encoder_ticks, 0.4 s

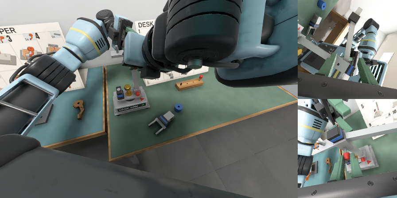R joints 132 15 -75 117 -116 75 -92, 464 101 226, 51 55 -66, 43 -83 -36, 15. L joints 114 22 -56 46 149 -113 32, 561 128 234, -63 -76 -15, 17 -33 93, 52. Torso joints 306. Base. Head 11 52. Camera 219 15 398, 61 12 -79, 19 -98 0
3547,2219,1200,3380,728,2901,999,15,3347,2297,1405,2569,3740,760,2412,52,306,0,0,2048,2174,2638

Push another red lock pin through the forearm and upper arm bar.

3545,2210,1197,3354,727,2892,982,0,3347,2297,1405,2569,3740,760,2412,52,306,0,0,2048,2173,2638
